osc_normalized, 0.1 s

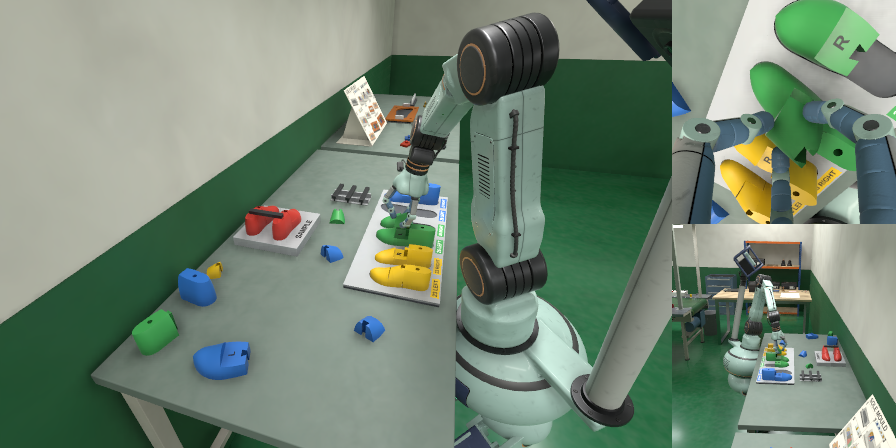R 2 -341 92, 14 -11 -98, -80 57 -18, 36, tips 0 -19 144, 27 12 146, -28 12 146. Base. Camera 425 396 598, -25 -81 -54, -95 30 -1

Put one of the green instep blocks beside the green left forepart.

[0.000, 0.000, -0.003, 0.000, 0.000, 0.006, 0.70, 0.000, 0.000, 0.000, 0.000, 0.000, 0.000, 0.000, 0.000, 0.000, 0.000, 0.000, 0.000]
